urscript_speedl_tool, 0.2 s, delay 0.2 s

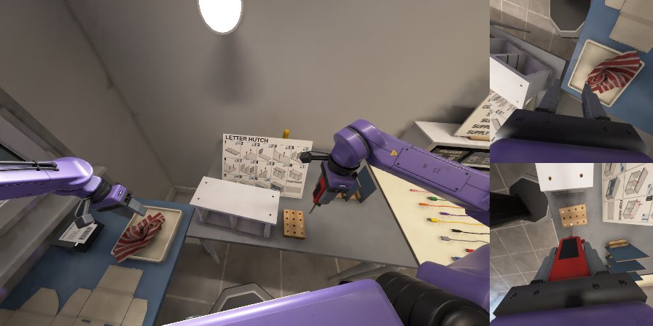R 244 442 273, 0 100 0, 12 0 99, 46. L -364 517 241, 31 95 -1, -95 31 -5, 43. Base. Head -10 48. Camera 755, 0 74 67, 100 0 0

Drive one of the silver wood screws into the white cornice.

speedl(in_tool([-0.006, 0.000, 0.062, 0.00, 0.00, 0.00]), a=5) # right
rq_move(157) # right
speedl(in_tool([-0.082, -0.047, 0.061, 0.63, 0.05, 0.07]), a=5) # left
rq_move(139) # left
set_base([0.000, 0.000, 0.00])
set_head([0.00, 0.00])
